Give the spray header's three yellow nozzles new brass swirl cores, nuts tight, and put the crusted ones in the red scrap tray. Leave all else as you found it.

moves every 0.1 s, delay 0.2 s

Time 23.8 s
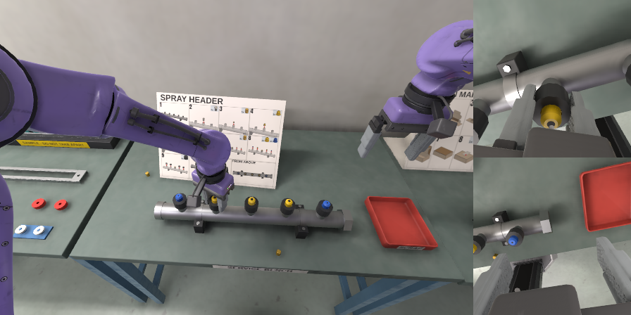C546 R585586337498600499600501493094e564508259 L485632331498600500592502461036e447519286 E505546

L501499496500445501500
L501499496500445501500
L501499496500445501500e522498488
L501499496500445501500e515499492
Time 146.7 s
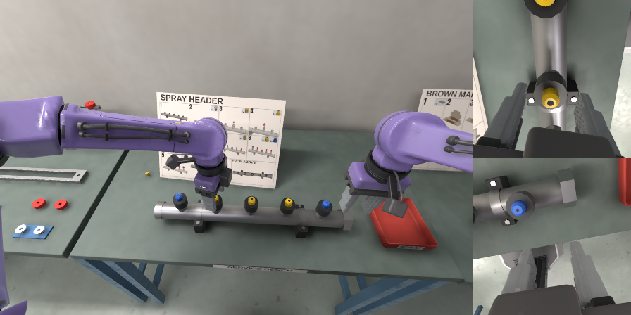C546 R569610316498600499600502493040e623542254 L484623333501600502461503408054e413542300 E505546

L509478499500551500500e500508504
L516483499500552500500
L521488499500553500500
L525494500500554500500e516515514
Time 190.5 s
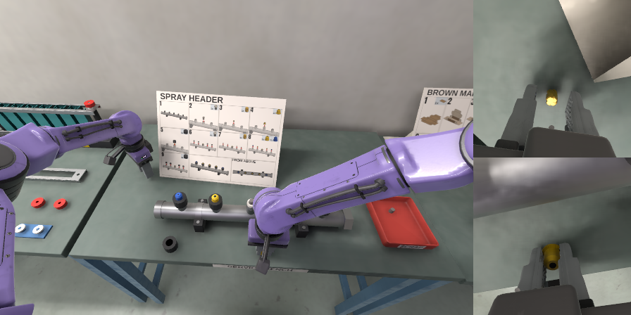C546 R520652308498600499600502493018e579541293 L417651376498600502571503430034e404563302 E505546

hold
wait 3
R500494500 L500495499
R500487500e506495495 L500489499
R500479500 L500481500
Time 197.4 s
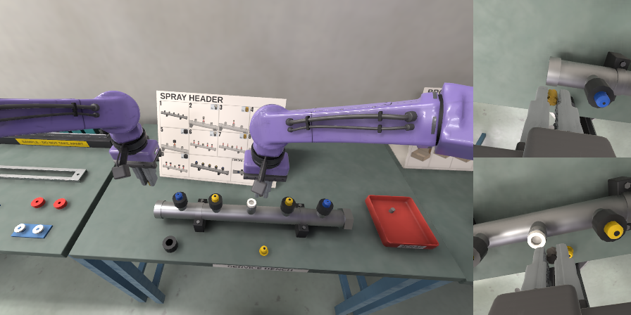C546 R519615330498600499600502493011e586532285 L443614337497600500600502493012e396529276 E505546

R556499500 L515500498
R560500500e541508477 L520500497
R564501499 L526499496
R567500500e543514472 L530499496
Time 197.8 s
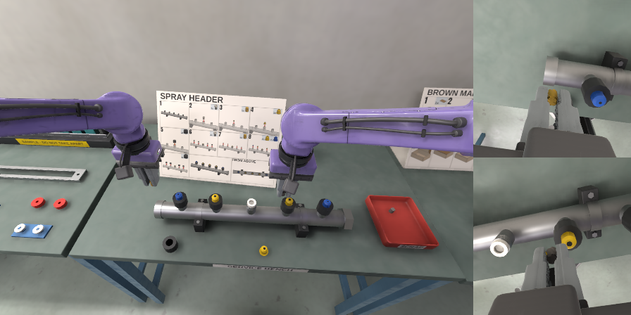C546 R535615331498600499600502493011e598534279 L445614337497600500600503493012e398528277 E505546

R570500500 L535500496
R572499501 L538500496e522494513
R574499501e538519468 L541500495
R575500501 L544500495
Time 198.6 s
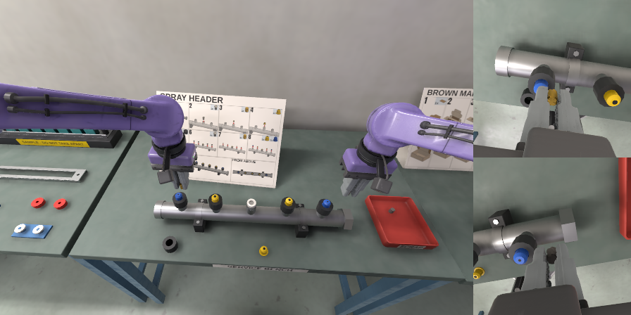C546 R581615331497600499600503493011e622545260 L470614334497600500600503493012e414523285 E505546

R570517499 L550500494
R566524498 L549500494
R561531498e512526486 L548499494
R555536497 L548500493
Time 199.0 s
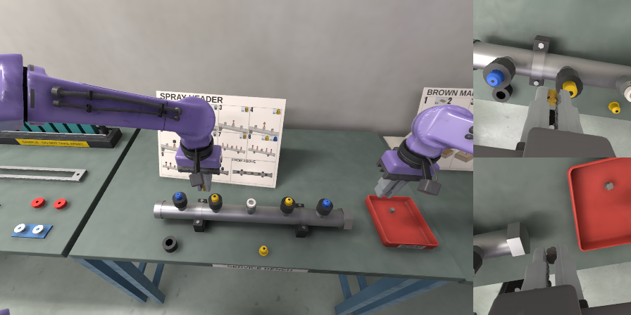C546 R603619331497600499600503493011e628552252 L485614332497600500600503493012e425522289 E505546

R546540497 L546499494e533503508
R537543498500500499500 L543500494
R526545499 L539501495
R516544500 L535504495
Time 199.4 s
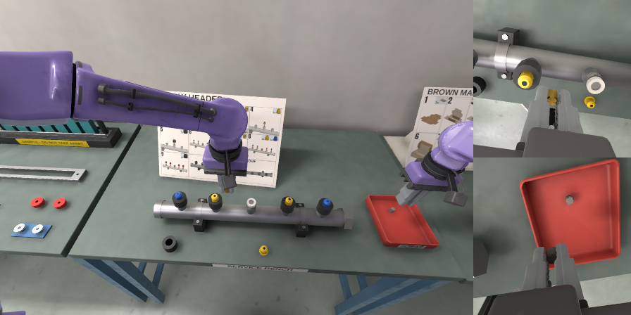C546 R618631330497600499600502493011e630559250 L499613331497600500600503493012e436523291 E505546

R508541500 L528509496
R503536500e499510508 L519514498
R501530500 L511516499
R499523500 L505515500
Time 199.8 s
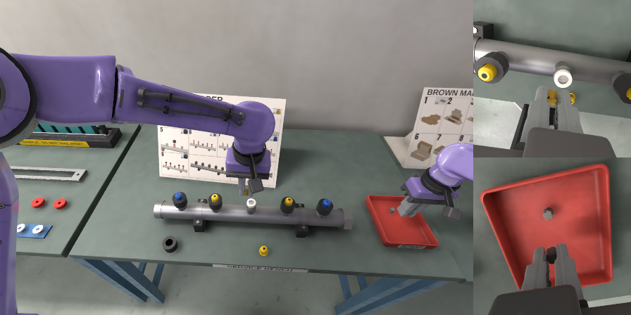C546 R623644330498600498600502493011e630562252 L509616329497600500600503493012e444524293 E505546

R500514500
hold
R500503500
hold
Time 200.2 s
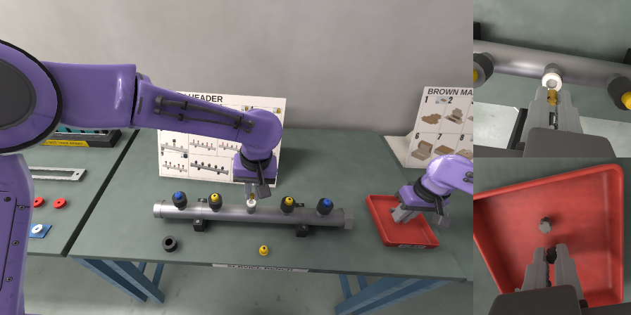C546 R623649330498600499600502493011e630563253 L511619329498600500600502493012e446526293 E505546

hold
hold
hold
hold
R500500499500500500514 L500503500
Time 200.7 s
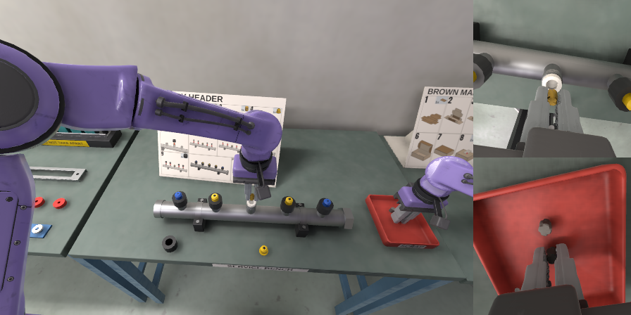C546 R623649330498600499600502493011e630563254 L511619329498600500600502493012e446526294 E505546

R500500500500500500523 L500506501
L500509501
L500509501
L500508500
R499499499 L500507500
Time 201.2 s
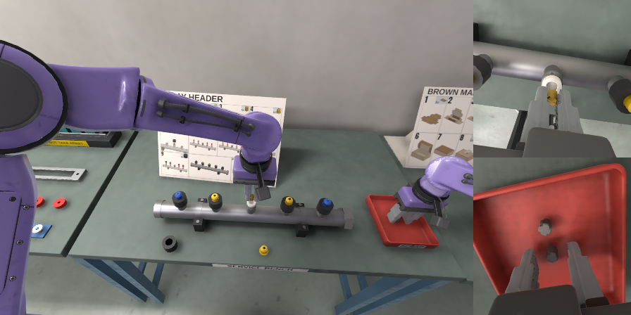C546 R623649330498600499600502493034e630563254 L511621330498600500600502493012e447526294 E505546

R499494499 L500507500
R499489499 L500506500
R500481500 L500506500
R500475500 L499505500
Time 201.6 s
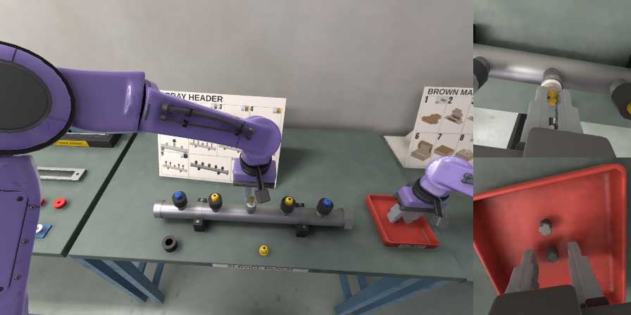C546 R623648330498600499600502493034e630563253 L511623330498600500600502493012e447527295 E505546

R500470500 L499505500e499502505
R499470500e502496492 L499504500
R499478500
L500502500
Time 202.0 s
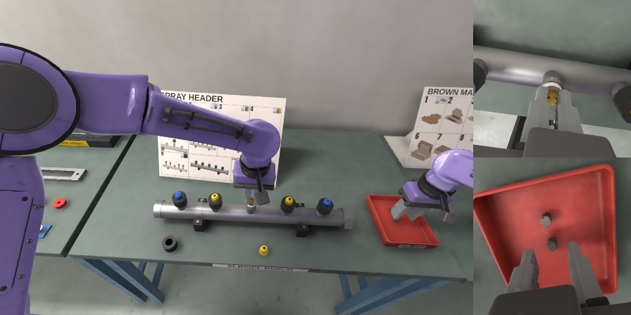C546 R623641330498600499600502493034e631561251 L510625330498600500600502493012e447528296 E505546

R500495500
hold
hold
hold
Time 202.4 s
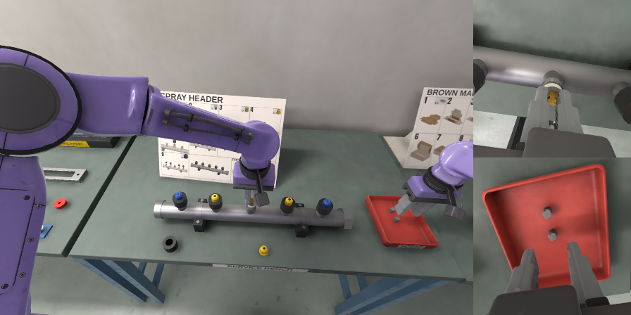C546 R623638330498600499600502493034e631561250 L511625330498600500600502493012e447529296 E505546

hold
hold
hold
R500500501
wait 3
L500501500500500500514
L500501500500500500523
hold
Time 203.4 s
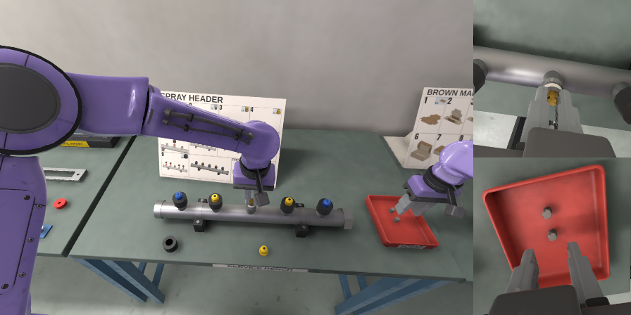C546 R623637331498600499600502493034e631561250 L511626330498600500600502493032e447529296 E505546

hold
hold
L500493500
R499500499 L499487500
R496499496 L496478499
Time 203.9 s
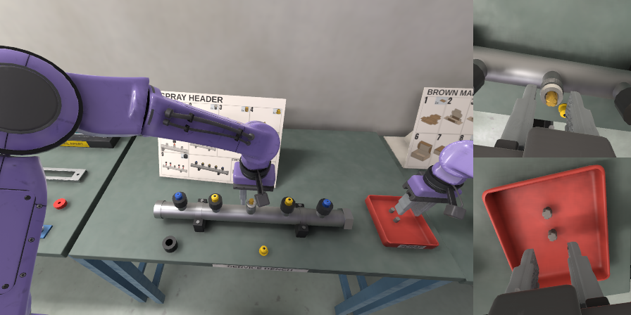C546 R623637330498600499600502493034e631561250 L511625330498600500600502493035e447529296 E505546

R493498492 L490474496
R488496486 L478476491
R484496481 L465482487500500500504
R480495476 L453490484e458485485
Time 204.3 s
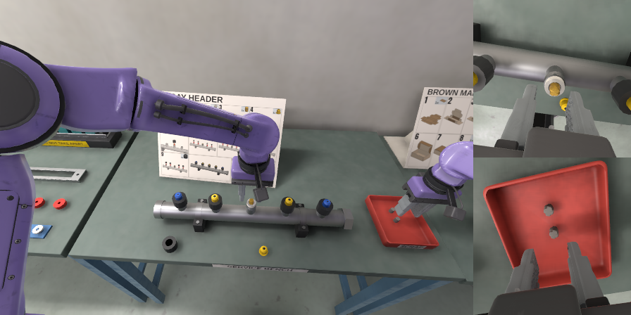C546 R620637328498600499600502493034e631562248 L507618328498600500600502493035e444525293 E505546

R476494472 L446495482500500500504
R472494468 L441498480
R469494464 L438499478499500501505
R466494462 L436500477499500501500e445495473
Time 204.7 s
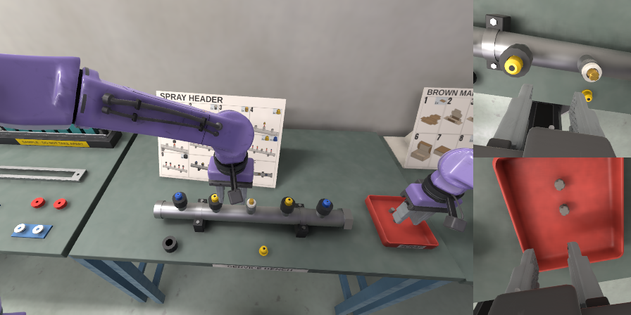C546 R613635319498600499600502493034e634567240 L491616323498600501600502493048e430520287 E505546

R462493462500500500504 L434501476499500501504
R455493466 L434506477
R447493472499500500497 L436513478500500500505e447507470
R440495481 L443524480
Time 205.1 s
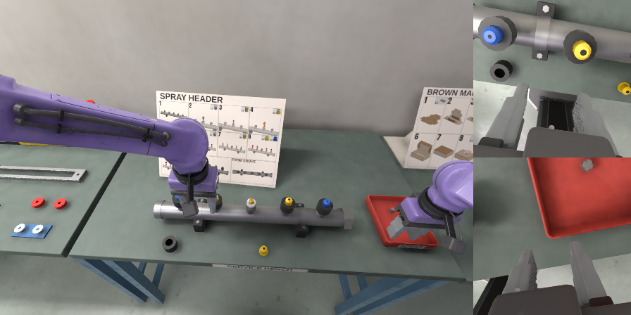C546 R603634309498600500600502493038e635576232 L473616317498600500600502493052e413519279 E505546

R436497490 L451534483
R433500497 L464542488499500501500e479515501
R432501500e484445555 L475547492
R430501502 L486546495
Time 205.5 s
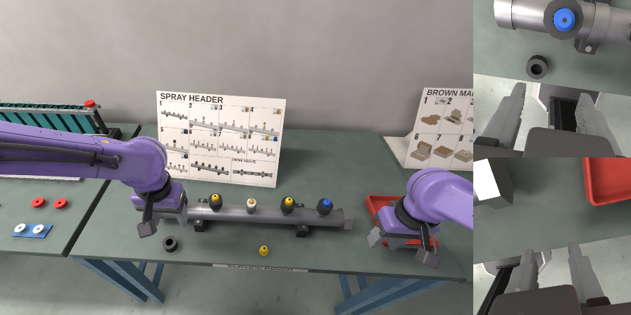C546 R582632305499600499600501493035e634567239 L456626311498600500600502493057e401522273 E505546

R429501503500500501504 L493542497e507512523
R428501504 L497535498
R428500504500500501497 L499527499
R429500504e453471556 L499517500
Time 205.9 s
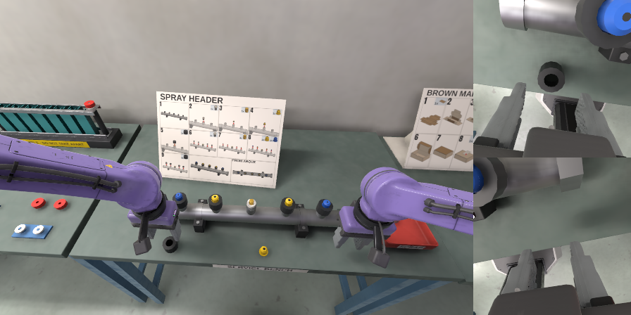C546 R564633305500600499600500493039e626551258 L454638310497600499600503493057e402526280 E505546

R431500504
R434500503 L500503500
R437499503e451487541
R440501503
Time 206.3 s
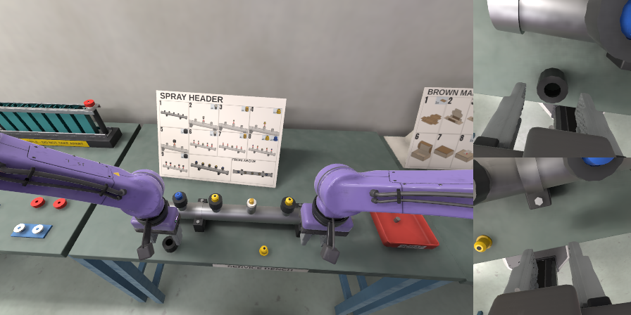C546 R541632307500600498600500493036e610542274 L454642310497600500600503493057e403527282 E505546

R445505503500499502504
R452512502
R461519502500500502497e466508526
R474525502
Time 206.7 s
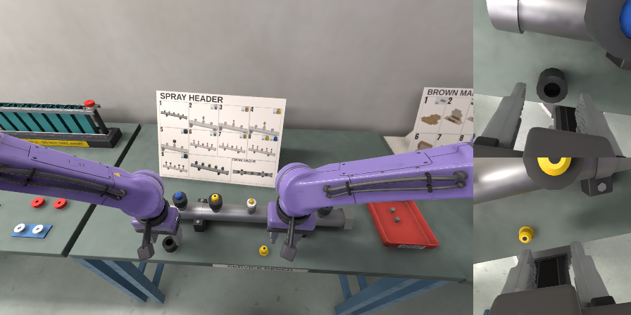C546 R525634308499600498600500493039e596539285 L454642310497600500600503493057e404527282 E505546

R485528502
R494526501
R497522500
R499514499
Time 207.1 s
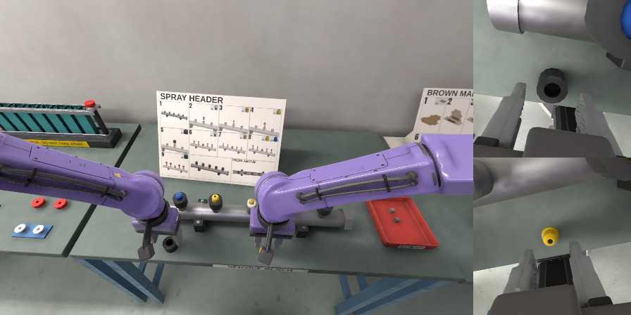C546 R520642308499600498600501493038e589543291 L454643310498600500600502493057e404528283 E505546

hold
R500503500
Re501503500
hold
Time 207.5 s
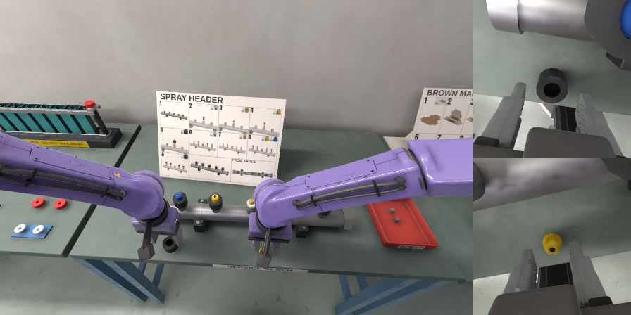C546 R520645308498600498600502493038e588545292 L454643310498600500600502493057e404528283 E505546

hold
hold
hold
hold
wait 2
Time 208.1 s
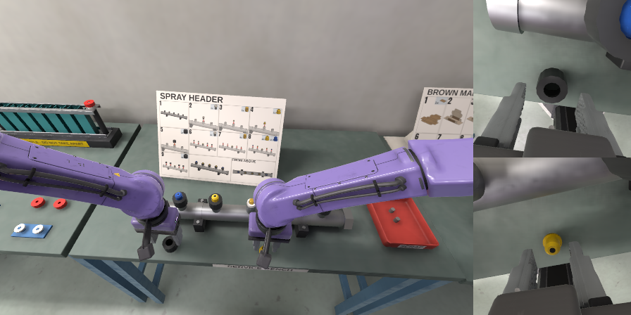C546 R519645308498600498600502493038e588545292 L454642310498600500600502493057e404528282 E505546

hold
R500503499 L500506500
R500508499 L500512500
R500513499 L500518500
R500515500 L500521500
R500515500e497509506 L500521499
R501514500 L500519499e506509513
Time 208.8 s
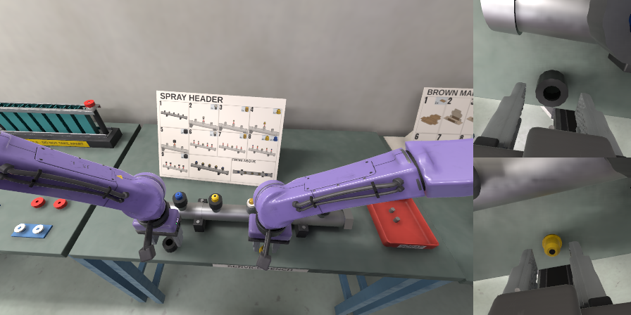C546 R519648308498600498600502493038e587546293 L454647310497600500600502493057e406529286 E505546

R500511500 L500514499
R500507500 L500510500
hold
hold
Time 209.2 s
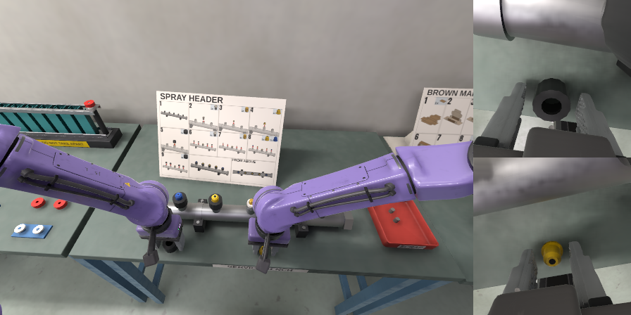C546 R520652308498600498600502493038e586549294 L454652310498600500600502493057e407531289 E505546

hold
hold
R500500500500500500462 L500500500500500500460
L500500500500500500460
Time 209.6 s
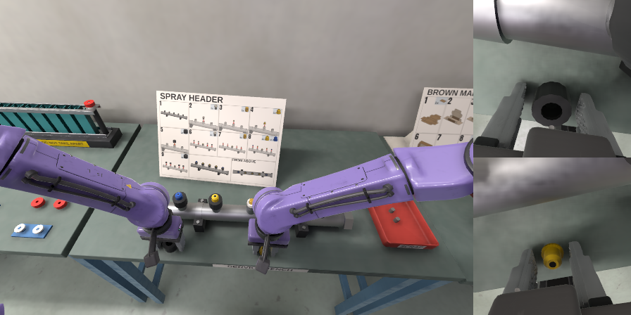C546 R519652308498600498600502493038e586549295 L454653310498600500600502493057e408532290 E505546

L500500500500500500464
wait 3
R500495500 L500497500
R500488500 L500494499
R500479500 L500490499
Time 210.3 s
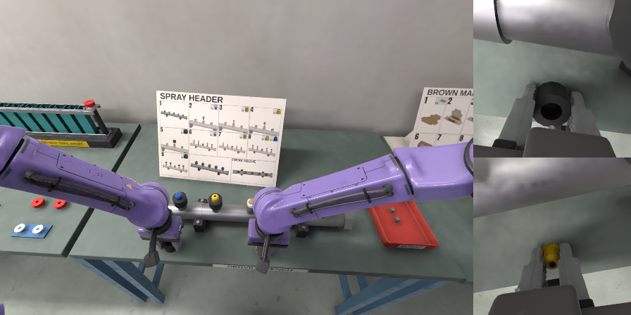C546 R519652308498600498600502493018e586549294 L454652310498600500600502493037e408532289 E505546

R500471499 L500487499
R501464499e509482488 L500483500
R501458499 L500481500
R500453499e511479484 L500478500500496500500
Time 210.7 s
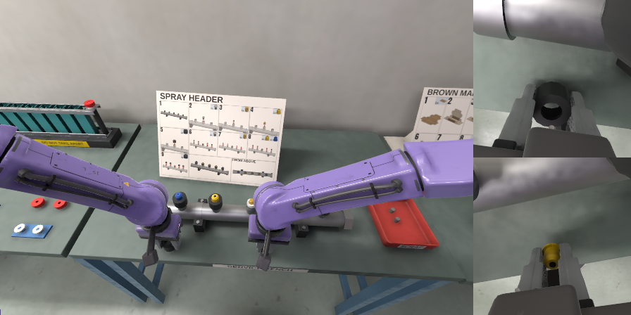C546 R520644308498600499600502493018e588544292 L454649310498600500600502493037e406530287 E505546

R499449500 L499476500500491500500
R498447505e506479483 L499474501500485500500e494488480
R496448512 L498472501500480500500
R491458524 L497471502500478500500
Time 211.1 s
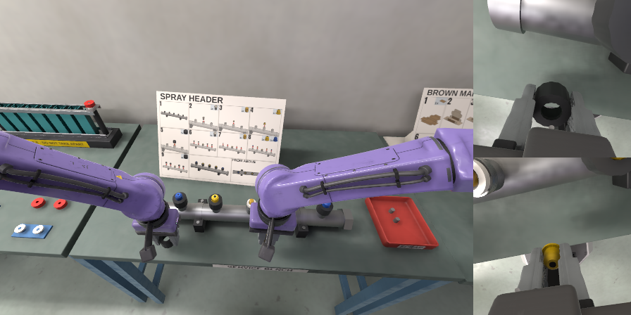C546 R519630308498600499600502493018e591538286 L453642310498600500600502500037e404526282 E505546

R487470535e486497505 L495471503500477500500
R484484541 L494471503499476500500
R483493544 L493471504499476500500e497487477
R484499541501500500500 L493471504499476500500
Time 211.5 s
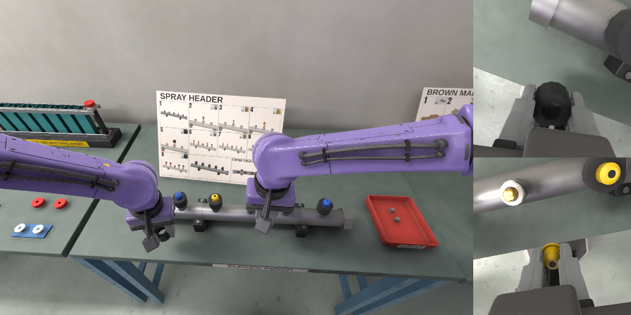C546 R516618317498600498600502493018e588535286 L453633311498600500597502524037e404522275 E505546

R485502536 L493471504500477500500
R489505526 L493472505500478500500
R493509517e490511510 L492474505500479500500
R497508509 L492476505500480500500
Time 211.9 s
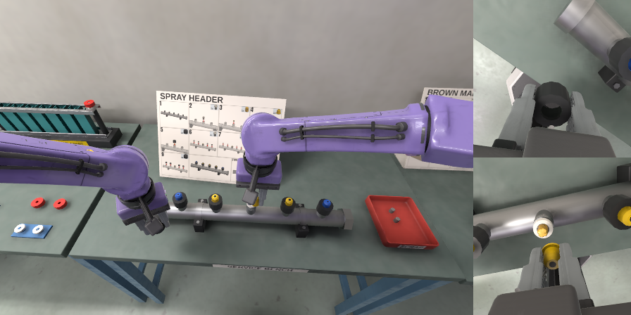C546 R512618328498600498600501493018e581538291 L451624313498600499588502548037e403518267 E505546

L493478504500481500500e500494484
L494481503500483501500e492501488
L495483502500486501500e483509493
L495486502500488500500e480513496
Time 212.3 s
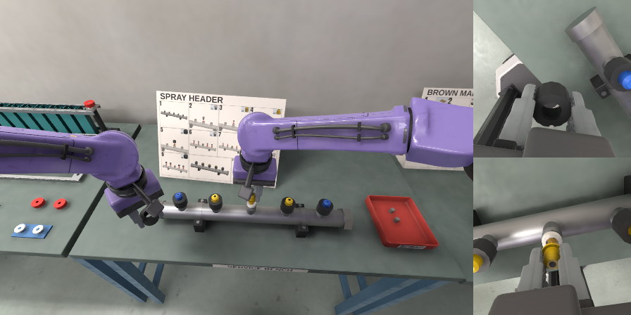C546 R511620331498600499600502493018e580540292 L449616314499600498575502566037e403515262 E505546

L496490502500491500500e481513498
L497494502
L499497501
hold
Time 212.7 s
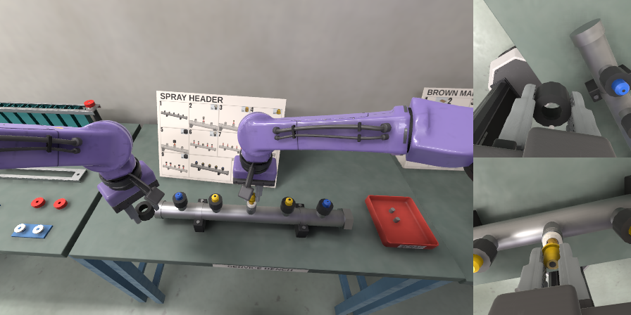C546 R511620331498600499600502493018e581540292 L448613315499600498568502573037e397519261 E505546

R500500500
hold
hold
R500502501
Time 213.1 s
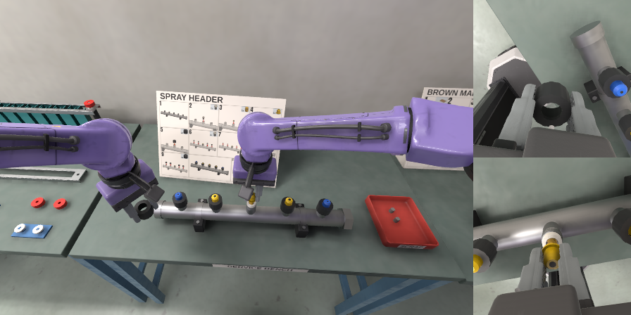C546 R511620331498600499600502493018e580540292 L448613315499600498568502573037e397519261 E505546

R501505502
R501507501
R501509501
R500509500
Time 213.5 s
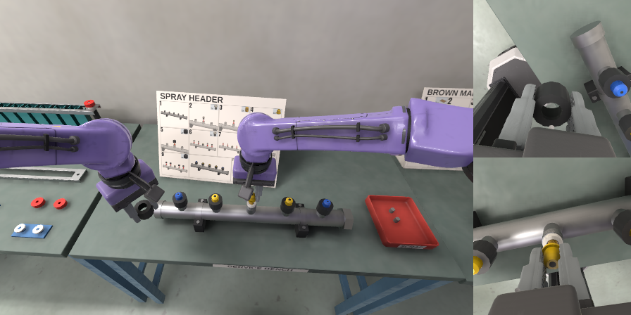C546 R511621331498600499600502493018e580541293 L448613315499600498568502573037e397519261 E505546

R500509500
R500508500
R500507500
R500505500
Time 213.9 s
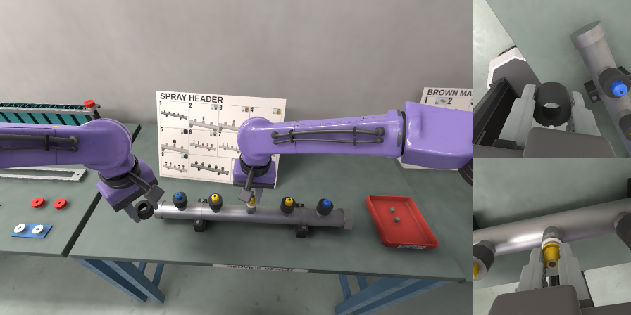C546 R511624331498600499600502493018e580542293 L448613315499600498568502573037e397519261 E505546

R500504500
hold
hold
hold
R500501500
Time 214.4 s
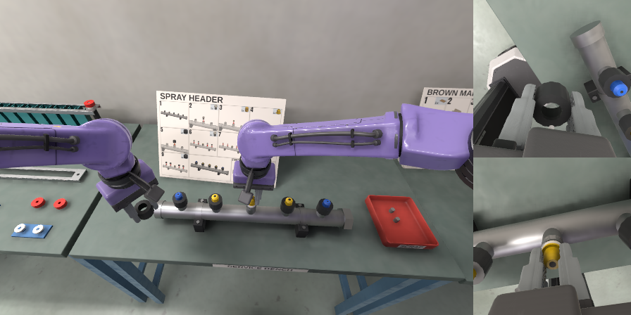C546 R511625331498600499600502493018e580542294 L448613315499600498568502573037e397519261 E505546

R500501499500500500515
R500501499500500500508
hold
hold
R500499500500500500512
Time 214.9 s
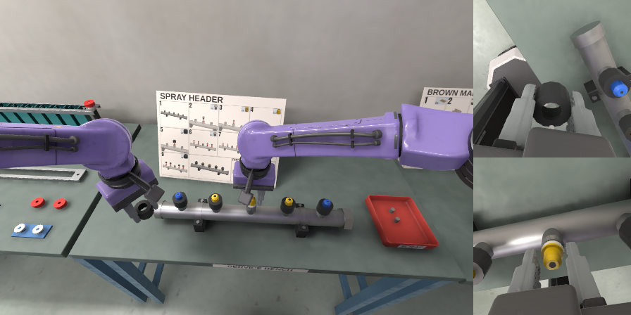C546 R511625331498600499600502493026e580542293 L448613315499600498568502573037e397519261 E505546

hold
hold
hold
hold
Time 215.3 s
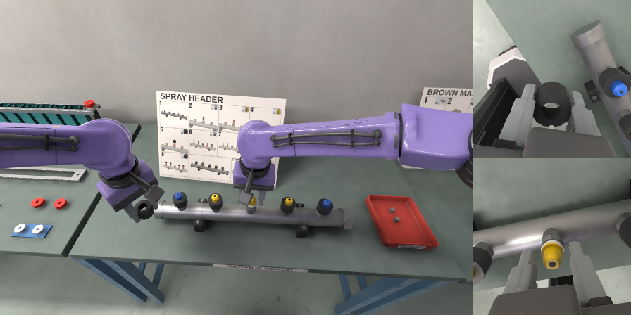C546 R511625331498600499600502493038e580542293 L448613315499600498568502573037e397519261 E505546

hold
R500493500
R500485500
R501474500e504491494
R504467499
R515466496
